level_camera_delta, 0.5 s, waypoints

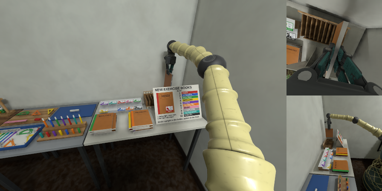R 248 266 962, 1 100 3, 98 -2 18, 11. Base. Head -29 28. Camera 606, 0 47 88, 100 0 0

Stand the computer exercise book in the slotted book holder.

R502581506498500500489 B500500500
